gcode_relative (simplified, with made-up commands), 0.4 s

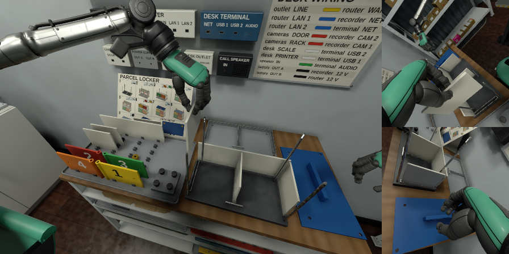R 448 -400 192, 0 0 -100, 50 87 0, 25, tips 15 27 124, 21 67 126, 4 67 125, -12 67 122, -27 70 109. L 423 110 377, 6 -5 -100, 17 98 -4, 1, tips 16 -38 125, 21 -55 126, 4 -53 125, -13 -51 122, -27 -51 110. Base. Head 15 40. Camera 96 23 615, 72 20 -67, 27 -96 -1

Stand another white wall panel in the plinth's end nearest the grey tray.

T1 G91 G1 X0.0 Y0.0 Z0.0 A0.0 B0.0 C0.0 S24.3
T2 G91 G1 X-0.1 Y-0.8 Z-91.2 A0.0 B0.0 C0.0 S0.5
